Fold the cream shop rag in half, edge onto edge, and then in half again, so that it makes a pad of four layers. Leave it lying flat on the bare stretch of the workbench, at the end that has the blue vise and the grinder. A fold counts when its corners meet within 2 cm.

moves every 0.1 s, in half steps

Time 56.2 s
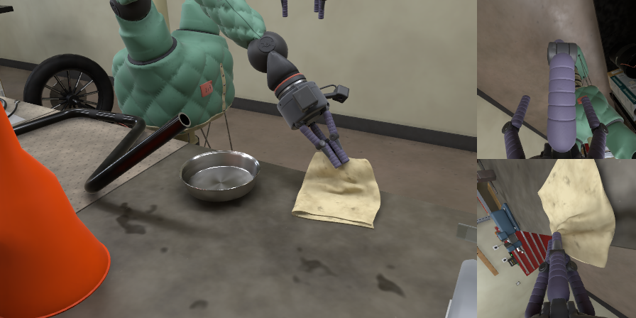C528 R542592417548567444428567519004e458505503 L543550538500600500446500416102e511466618

R490490486517504493500
R492490488519502492500
R492490486519502492500
R496490487519502492500
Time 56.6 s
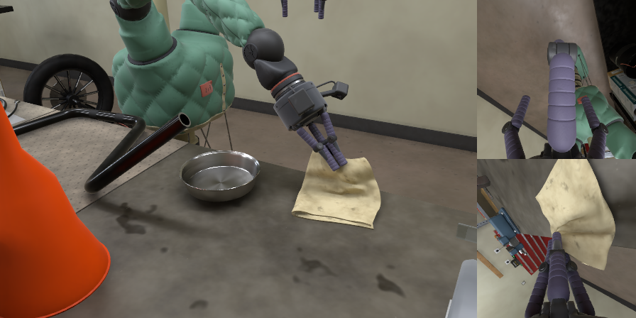C528 R540591413549572451431567528004e457506500 L543550538500600500446500416102e511466618

R494494481525504493500
R494498473533506492500
R492498473534506494500
hold
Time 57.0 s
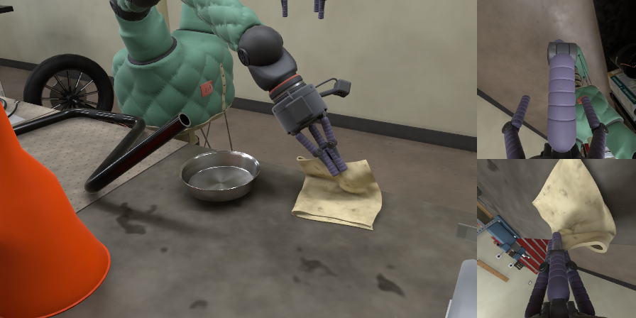C528 R539591409550578462434563541004e458514498 L543550539500600500446500416102e511466618

R497494497
hold
hold
R499496502
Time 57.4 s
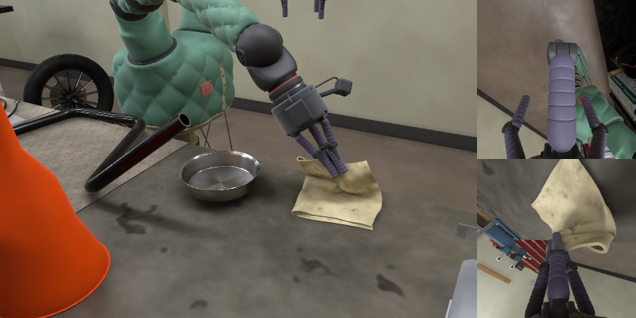C528 R539591408551579465435562544004e459517497 L543550539500600500446500416102e511466618

R499498502
hold
hold
R494498493502506491500
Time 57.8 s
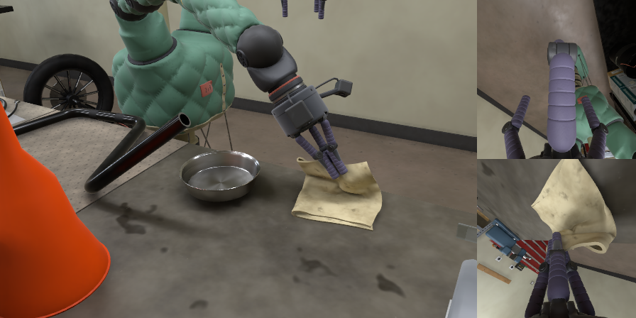C528 R539592408551579465435561544004e459517497 L543550538500600500446500416102e511466618

R491500484504512484500
R486504475506516477500
R488504472506514477500
R490502482506510484500
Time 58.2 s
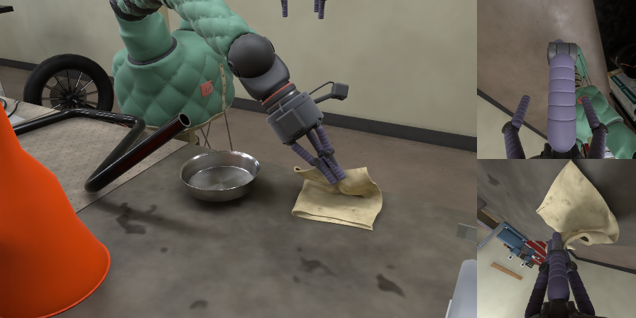C528 R538592404555575464443565550004e457520496 L543550538500600500446500416102e511466618

hold
hold
R499496504499502498500
hold
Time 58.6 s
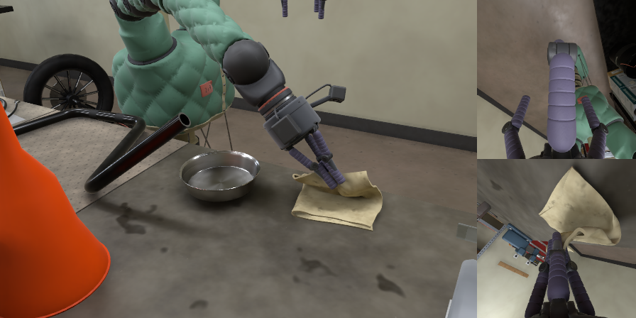C528 R537593402557573463448567553004e456522495 L543550538500600500446500416102e511466618

R499496504
hold
hold
R498502499503504495500
R497510490506510492500
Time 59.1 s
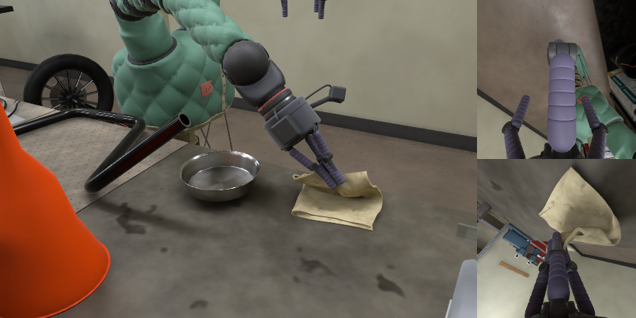C528 R537593402558573463449568554004e456522495 L543550538500600500446500416102e511466618

R495518485509514487500
R495520485510518485500
R496516487511522480500
R495514489515524479500
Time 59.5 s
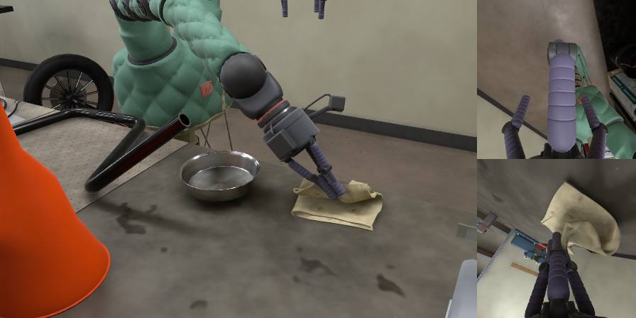C528 R537596399560571462458568561004e457528494 L543550538500600500446500416102e511466618

R493512492517524478500
R494510493515522481514
R494504495511516486500
R497492497
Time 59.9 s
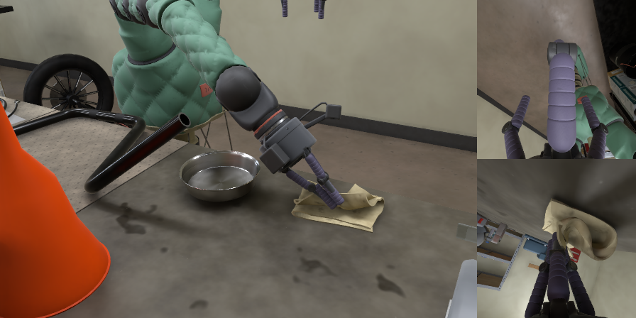C528 R537599397562567460476565572004e456532494 L543550538500600500446500416102e511466618

hold
hold
hold
R495494506
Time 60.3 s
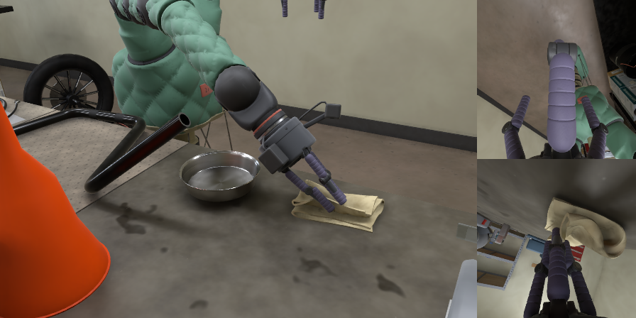C528 R536599396563567460477565573019e456532494 L543550539500600500446500416102e511466618

R488482510
R481468512
R475454514
R471452515
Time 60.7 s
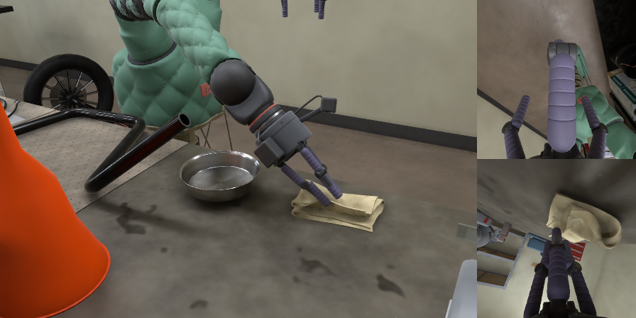C528 R534595397563567460478565573019e454525493 L543550538500600500446500416102e511466618

R475458520499502511500
R478466523496506522500
R485474527495508533500
R490480528497508538500
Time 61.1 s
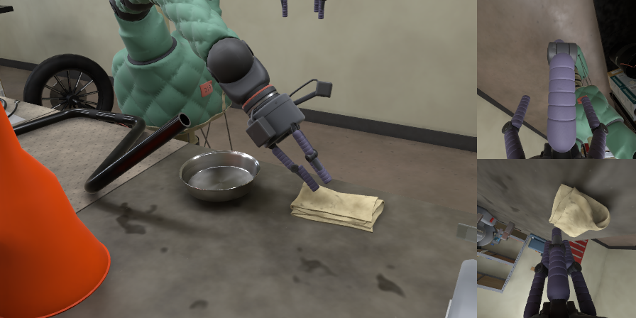C528 R531590399557571458474564572019e452514495 L543550538500600500446500416102e511466618

R491484526500508542500
R490488524502508541497
R488488522506508542500
R488488522509506539500
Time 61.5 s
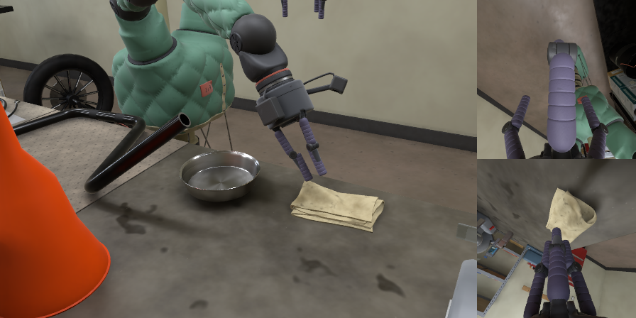C528 R529588403536582456462556574019e457511498 L543550538500600500446500416102e511466618

R491490519509504529500
hold
hold
hold
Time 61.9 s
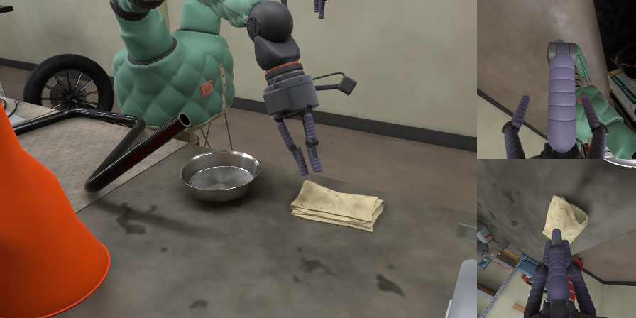C528 R528588405524587458457549576016e461514499 L543550538500600500446500416102e511466618

hold
R499496504
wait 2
R506506507496514499500
R514514511493528498500
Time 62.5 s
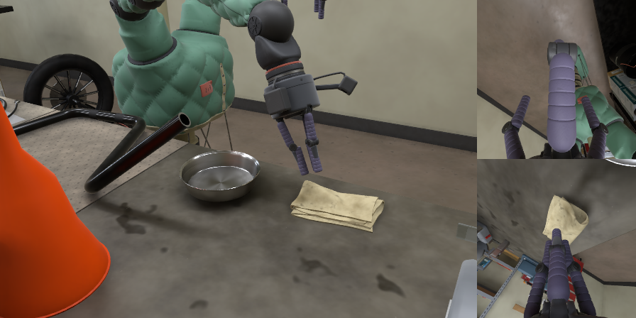C528 R528588405524587457458549576016e461514499 L543550538500600500446500416102e511466618

R523522514489540497500
R525522514488542495500
R525524514486542496500
R520526513489540497500
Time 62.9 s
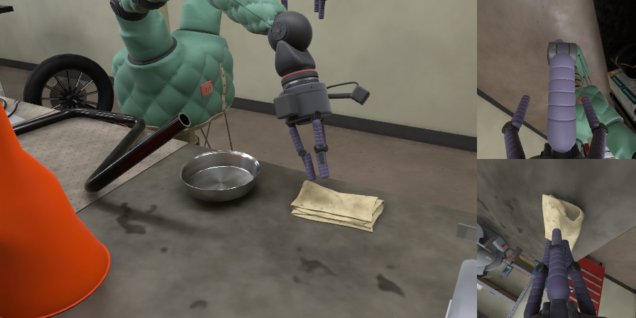C528 R532592407516585449475553581016e466516502 L543550539500600500446500416102e511466618

R514526511491530498500
R509526508494518500500
R502522506
R499520504
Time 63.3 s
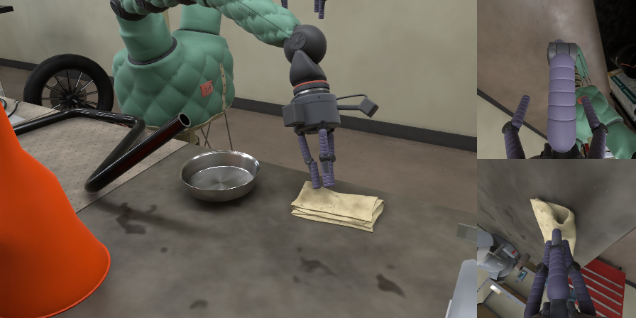C528 R534598408508582443489557581015e471521503 L543550538500600500446500416102e511466618

R498512501
R495506497498500499500
R494500495
R492498494496500499500
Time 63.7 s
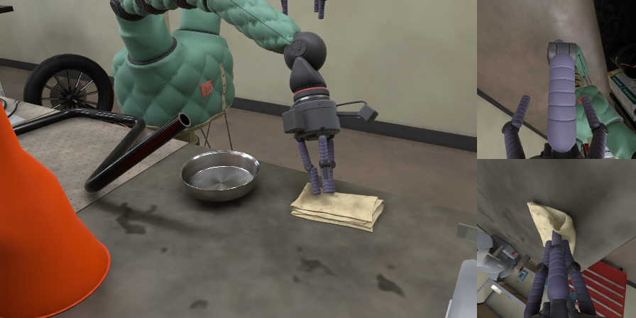C528 R534600407508581442489558581016e471523503 L543550538500600500446500416102e511466618

hold
hold
hold
hold
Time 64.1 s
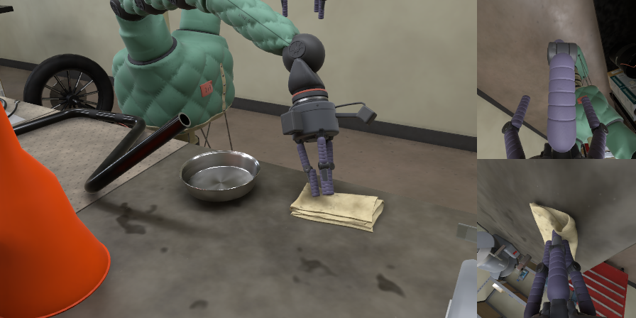C528 R533600406508581441489559580015e471523503 L543550538500600500446500416102e511466618

R499480504
R501466504
R515460500494490500500
R528466496489478499500
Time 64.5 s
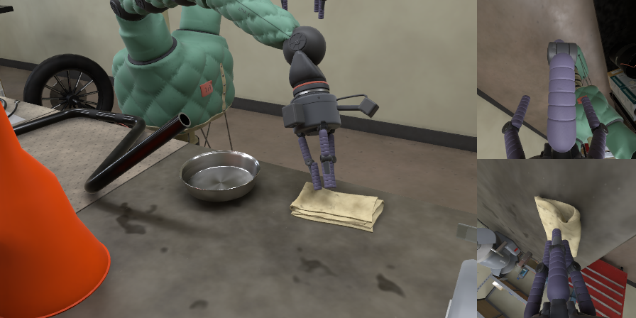C528 R535596406510580440487561579016e471522503 L543550538500600500446500416102e511466618

R541478490482468497500
R548486486480464496500
R552494485479462494500
R552496487479460492500
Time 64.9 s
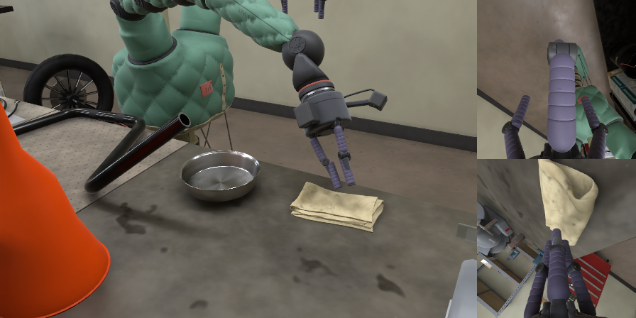C528 R543594403524573436474569568016e470522503 L543550538500600500446500416102e511466618

R550500487478460490500
R544502487481464491500
R531510493486474494500
R518514497
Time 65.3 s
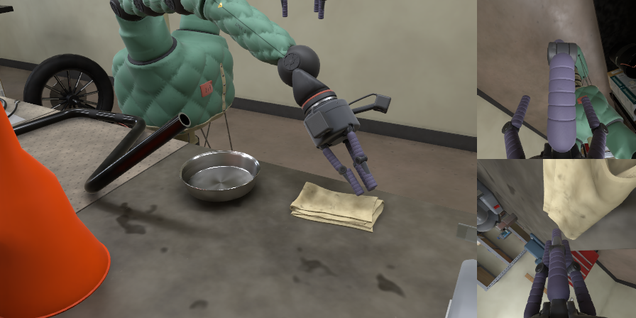C528 R550596401540565435465576555016e470526502 L543550538500600500446500416102e511466618

R505520503497494497500
R499518502
R496514501
R495506497
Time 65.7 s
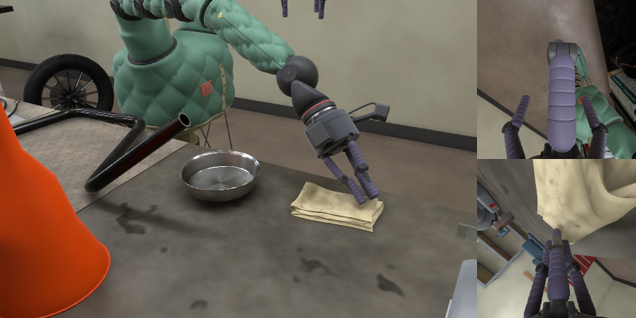C528 R551599400541564436465576554016e470530501 L543550538500600500446500416102e511466618

R494498495
R494498495
hold
R496494501
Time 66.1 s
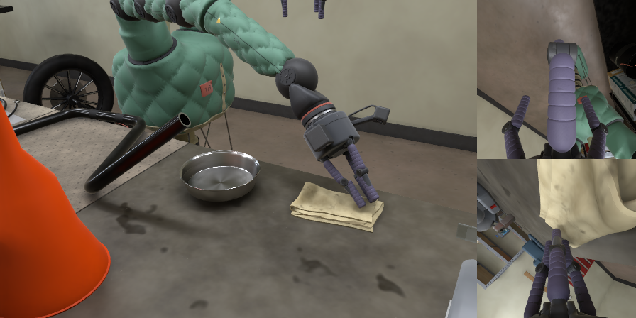C528 R550600398541564436465577554016e470533501 L543550538500600500446500416102e511466618

hold
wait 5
R496496507
hold
hold
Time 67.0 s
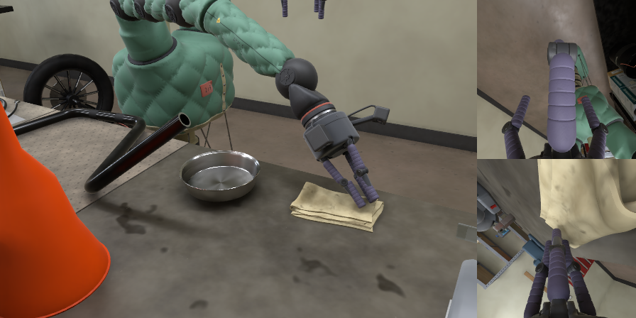C528 R550600398541564436465577554015e470533501 L543550538500600500446500416102e511466618

hold
R497496505
R497496503498500501500
R496496501
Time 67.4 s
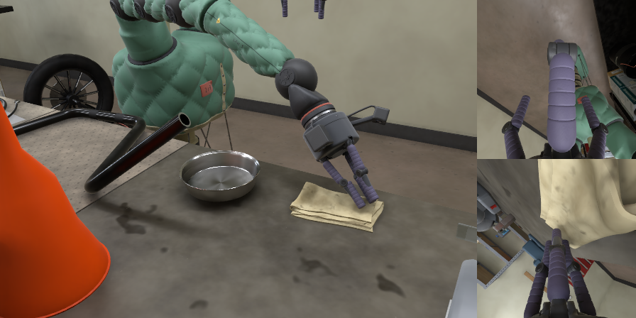C528 R550600398541564435465577554016e470533501 L543550538500600500446500416102e511466618

R494496500498500499500
R494496500
R494496500498500499500
R496496499
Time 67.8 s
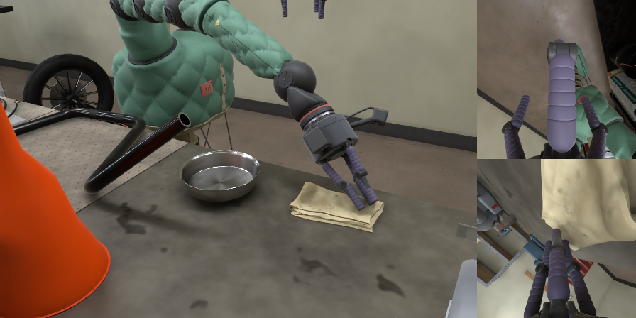C528 R549600397542563435466577553016e470534501 L543550538500600500446500416102e511466618

R496496499
hold
hold
hold
hold
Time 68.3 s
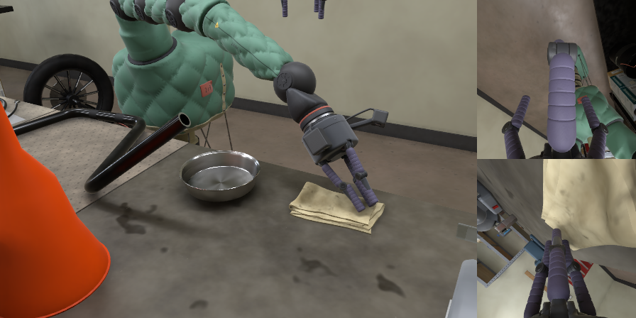C528 R549600396542563435466578553016e470535501 L543550538500600500446500416102e511466618

R496476507
R496456507500500500503
R496436507
R491430513502500501518
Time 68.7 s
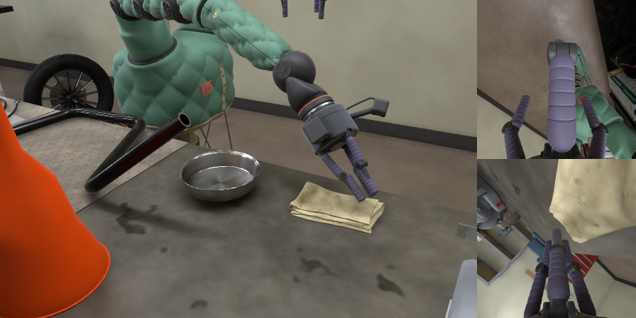C528 R549594396542563435466578553016e469531501 L543550538500600500446500416102e511466618

R479424527507500504500
R465420544515500508534
R451420558520500513500
R442424565525500515523
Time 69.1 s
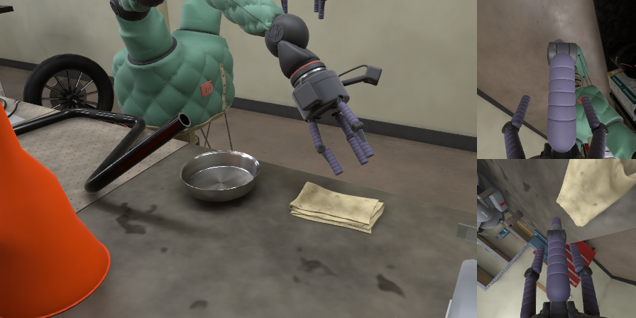C528 R543581402538570440462572559054e465514501 L543550538500600500446500416102e511466618

R439428568528500517500
R438432566530500518532
R440436566530500518500
R443442561530500516500
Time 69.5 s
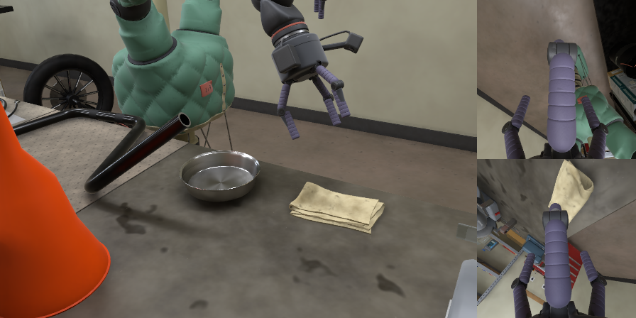C528 R533571412531582451456557569092e458498504 L543550538500600500446500416102e511466618

R459458545522500512500
hold
hold
hold
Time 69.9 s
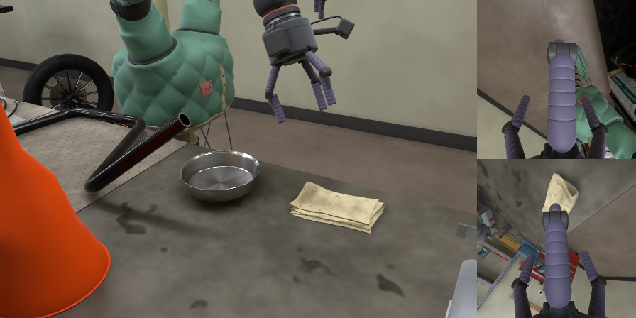C528 R529567416527586457453551573092e455493506 L543550539500600500446500416102e511466618

hold
hold
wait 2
R501496502
hold
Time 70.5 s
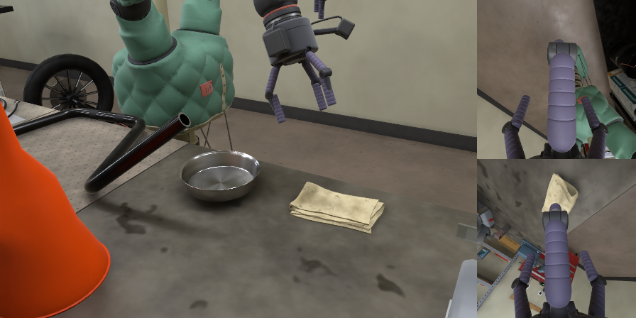C528 R529567416527587458453550573092e456494506 L543550538500600500446500416102e511466618

hold
R499496502
hold
hold
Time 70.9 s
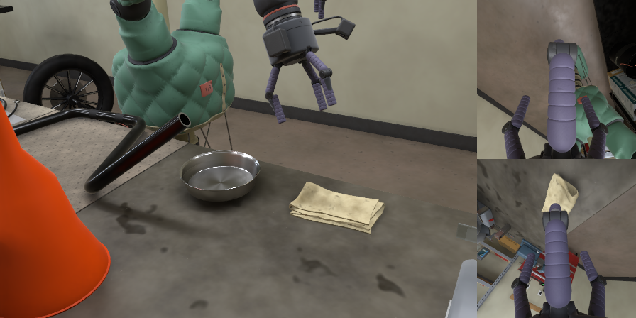C528 R529567415527587458453550573092e456494506 L543550538500600500446500416102e511466618

hold
hold
hold
hold
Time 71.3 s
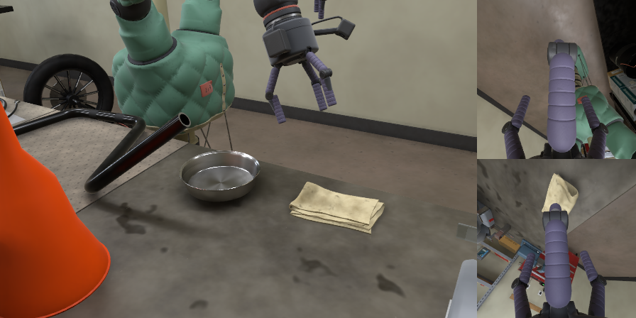C528 R529567415527587458453550573092e456494505 L543550538500600500446500416102e511466618

done
